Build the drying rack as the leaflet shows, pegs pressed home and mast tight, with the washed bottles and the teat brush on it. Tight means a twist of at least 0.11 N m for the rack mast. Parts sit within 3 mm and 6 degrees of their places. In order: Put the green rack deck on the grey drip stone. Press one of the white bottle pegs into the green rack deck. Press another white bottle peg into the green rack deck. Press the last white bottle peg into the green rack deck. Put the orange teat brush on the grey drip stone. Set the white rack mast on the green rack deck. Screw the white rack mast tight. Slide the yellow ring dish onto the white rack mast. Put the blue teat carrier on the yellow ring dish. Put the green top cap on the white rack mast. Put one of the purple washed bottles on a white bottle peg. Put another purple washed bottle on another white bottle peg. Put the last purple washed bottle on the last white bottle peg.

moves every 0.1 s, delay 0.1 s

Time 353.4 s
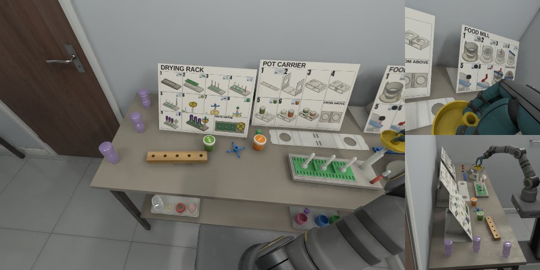C550 R656614344479593531580498560014t513526604i518551605m503553605e579561275 E505550

R499506501
R500506500
R500507500
R500507500
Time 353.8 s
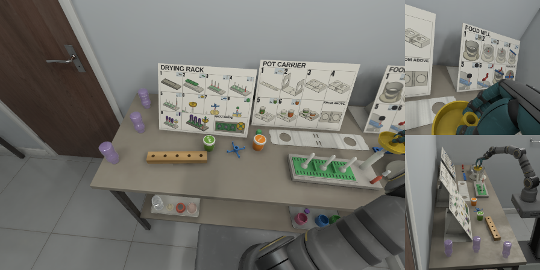C550 R656616344479593531580498560014t513526604i518551605m503553605e579561275 E505550

R500507501
R500507501
R500507501
R500507500
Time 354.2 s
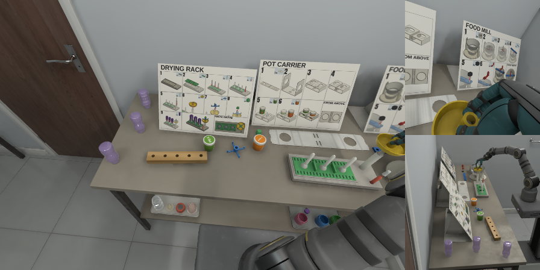C550 R656619344479593531580498560014t513525604i518551605m503553605e580562275 E505550

R500507500
R500507500
R500507501
R500507500
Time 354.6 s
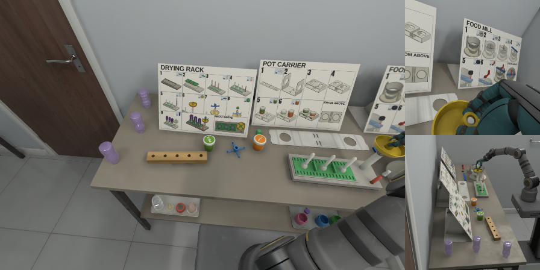C550 R656621344479593531580498560014t513525604i518551605m503553605e580562275 E505550

R500507500
R500507500
R500507501
R500507501
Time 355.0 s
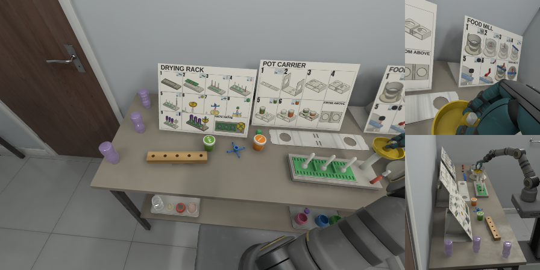C550 R656624344479593531580498560014t513525604i518551605m503553605e581562275 E505550

R500507501
R500507500
R500507500
R500507501
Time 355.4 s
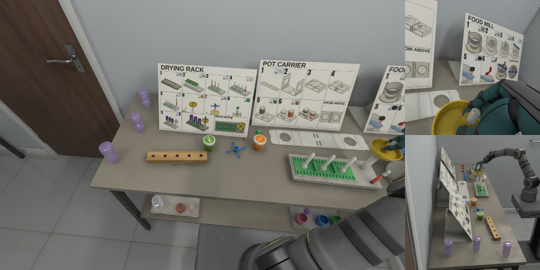C550 R656626344479593531580498560014t513525604i518551605m503553605e582563275 E505550

R500507501
R500507501
R500507500
R500507500
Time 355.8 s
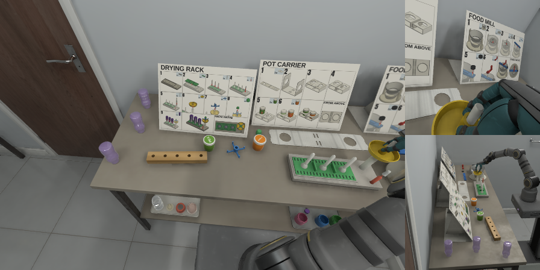C550 R656629344479593531580498560014t513525604i518551605m503553605e582564275 E505550

R500506500
R500499501t500512497i499492497
Rt500513497
R500499501
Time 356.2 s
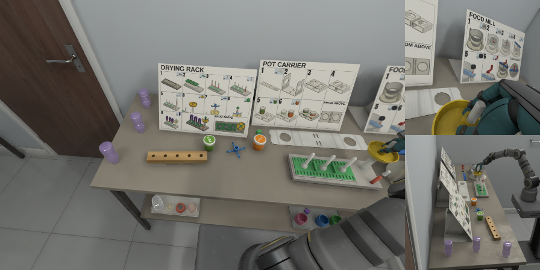C549 R657629344479593531581498559014t513525604i518550605m503553605e583564276 E505550

R500500500
hold
hold
Rt500511497i499494498
R500501500
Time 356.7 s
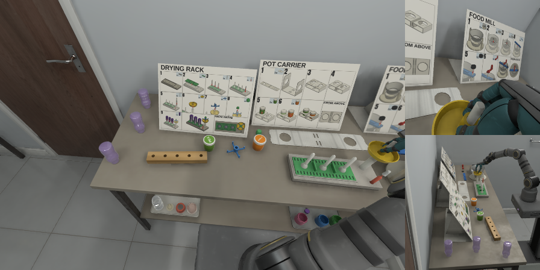C550 R656629344479593531580498560014t513525605i517550605m503553605e582564275 E505550

hold
R500502500
Rt501513496i500493497
Rt501514496i500492497
Rt501516495i500491496m501494498
hold
Ri499491497
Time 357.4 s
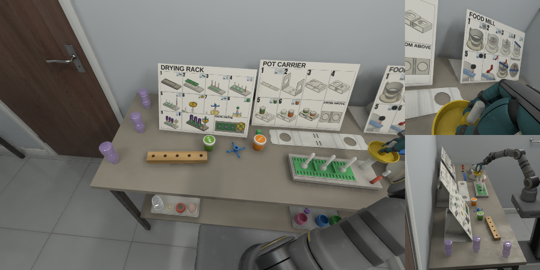C550 R656629344479593531580498560014t513525605i518551605m504553605e582564275 E505550

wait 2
Rt500511497i500493498m500496499
Rt500503499i500498499m500499499
Rt500499500i500501500m500501500
Rt500499500i500501500m500501500
R500501501t500498500i500502500m500502500
Rt500498500i500502500m500503500
Rt500494500i500507500m500506500
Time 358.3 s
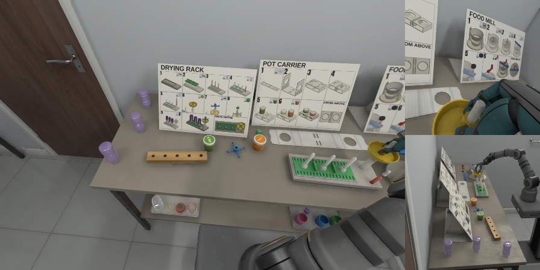C550 R656629344479593531580498560019t513523605i518553605m504556605e582564275 E505550

Rt500489500i500513500m500511501
Rt499491500m500508501
Rm500505500
hold
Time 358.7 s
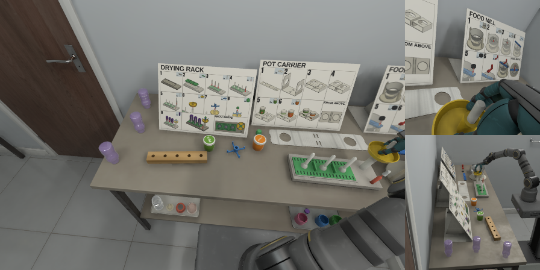C550 R656629344479593531580498560041t513513605i518566605m504566605e582564275 E505550

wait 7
R500494500
R500488501499499499500
R500478501498499499500
R498470501497498498500
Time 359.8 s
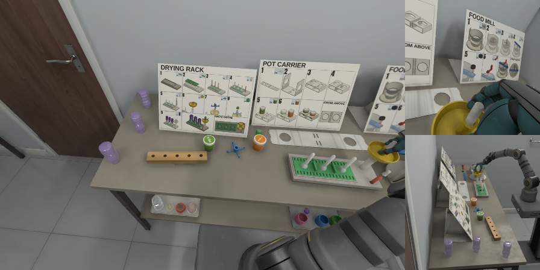C550 R656626344480593530580498560041t513513605i518566605m504566605e581563276 E505550

R492461503495498498500
R484458505495497497500
R469468510494495497500
R456482514494492496500
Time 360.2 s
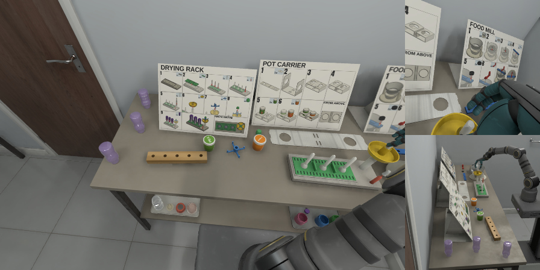C550 R653615345481595525578499562041t513513605i518566605m504566605e575559276 E505550

R446495516494491495500
R442502517495491495500
R440506517496492496500
R441508518496492496500
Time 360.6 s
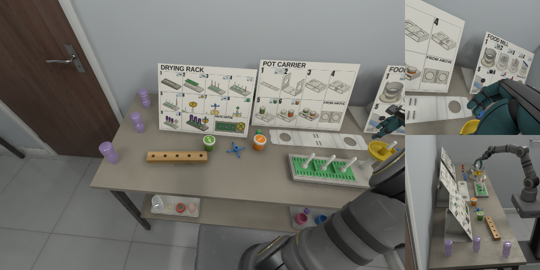C550 R635613350485597518572499570041t513513605i518566605m504566605e564552275 E505550

R441508518496492496500
R441508517495492496500
R441508517495492496500
R442508516496492496500
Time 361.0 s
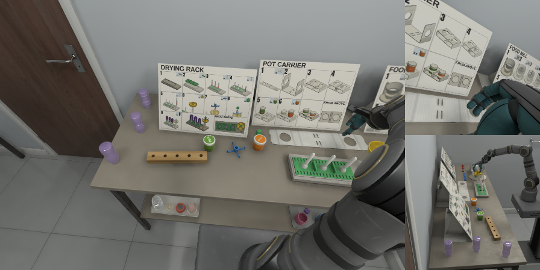C550 R612616357489599511564499577041t513513605i518566605m504566605e555548273 E505550

R442510516496492496500
R442513514497492497500
R442516512497493497500
R443518511498493497500
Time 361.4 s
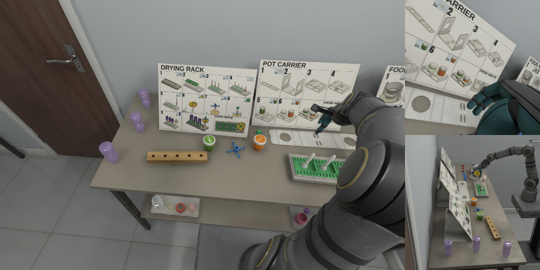C550 R593620361493600506557499582041t513513605i518566605m504566605e549547272 E505550

R443520510498493497500
R444521509498493498500
R444522508498494498500
R444522508499494498500
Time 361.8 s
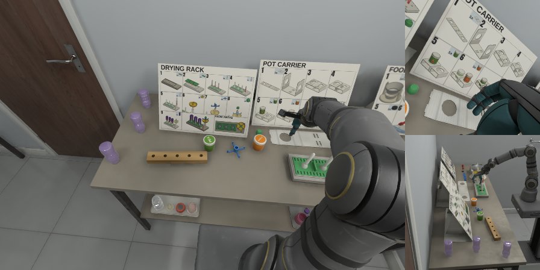C550 R574628364496600503550499586041t513513605i518566605m504566605e545547272 E505550

R444523508499494498500
R444523509499493498500
R445523509498493498500
R446524508498493498500
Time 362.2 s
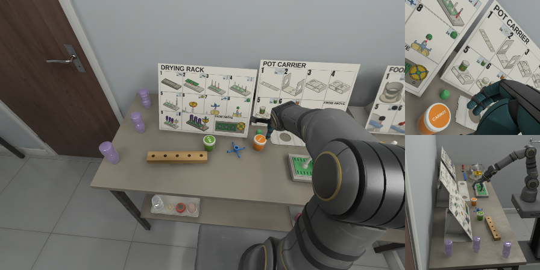C549 R557635367498600502544499590041t513513605i518566605m504566605e543548276 E505550

R451530507499495498500
R458535506
R468537505
R477534503
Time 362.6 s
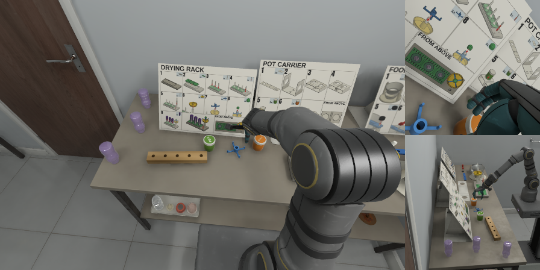C550 R541645369501600500539500592041t513513605i518566605m504566605e538551284 E505550

R486528502
R491520501
R495511501e498504508
R498505500
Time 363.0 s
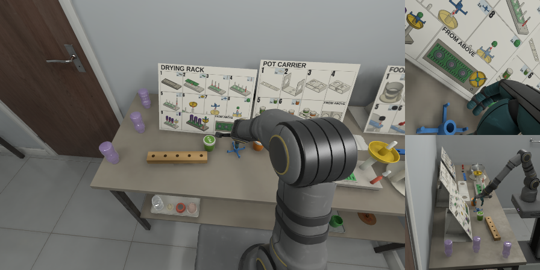C550 R535655370501600500539500592041t513513605i518566605m504566605e535553289 E505550

R501501500500500500500
hold
hold
hold
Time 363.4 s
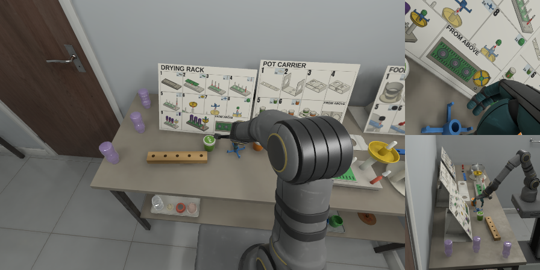C550 R535655370501600500539500592041t513513605i518566605m504566605e535554290 E505550

hold
hold
hold
R502500500
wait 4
R500504500
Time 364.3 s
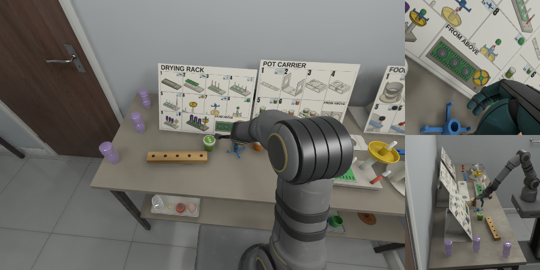C550 R536655370501600500539500592041t513513605i518566605m504566605e535554290 E505550

R499508500
R499513499
R499515499
R499515499
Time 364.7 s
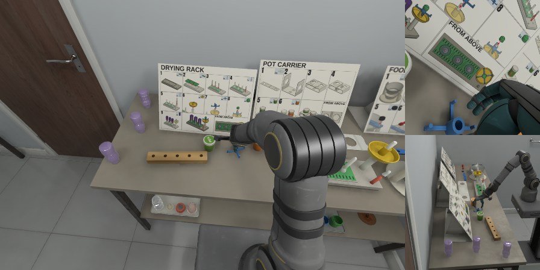C550 R535659370501600500539500592041t513513605i518566605m504566605e534555292 E505550

R500514500
R500511500
R501508500
hold
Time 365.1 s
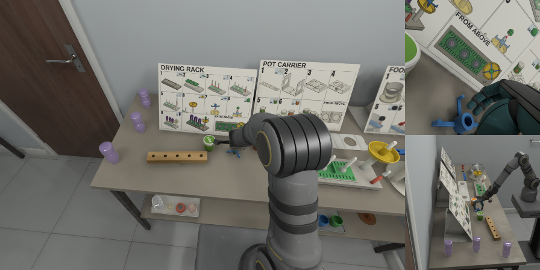C550 R535663370501600500539500592041t513513605i518566605m504566605e532557294 E505550

hold
hold
R501500501t500504500i500497500m500498500
Rt500506500i500495500m500495500
hold
